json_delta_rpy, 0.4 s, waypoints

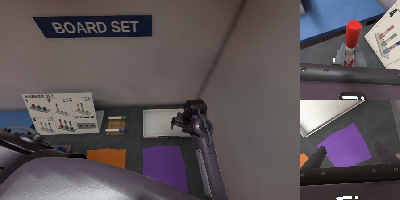R 443 -27 1042, 0 0 -100, 0 -100 0, 110. L 92 768 915, 9 82 -56, 99 -10 0, 17. Base. Camera 124 32 1650, 58 23 -79, 37 -93 0

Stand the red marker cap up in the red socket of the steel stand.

{"right": {"position": {"x": 0.1, "y": 0.1, "z": -0.1}}, "left": {"position": {"x": 1.7, "y": 0.0, "z": -37.9}, "grip": 0.00}, "base": {"forward": -0.1, "left": 0.0, "turn_left": 0.0}}
